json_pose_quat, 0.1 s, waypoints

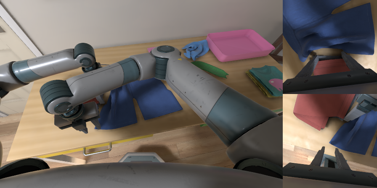R 292 215 826, 0 0 -100, 33 -94 0, 44. L 501 214 785, 0 0 -100, -100 -7 0, 100. Base. Head 0 57. Camera 125 2 1358, 54 0 -84, 0 -100 0
{"right": {"position": [0.292, 0.215, 0.826], "rotation": [0.002, -0.986, -0.168, -0.001], "gripper": 0.044}, "left": {"position": [0.501, 0.214, 0.785], "rotation": [0.000, 0.733, -0.681, 0.001], "gripper": 0.100}, "base": [0.000, 0.000, 0.000], "head": [0.001, 0.994]}

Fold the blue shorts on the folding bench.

{"right": {"position": [0.292, 0.214, 0.826], "rotation": [-0.001, -0.986, -0.165, 0.000]}, "left": {"position": [0.494, 0.232, 0.783], "rotation": [-0.002, 0.739, -0.674, -0.002]}, "base": [0.000, 0.001, 0.000], "head": [0.015, 0.991]}
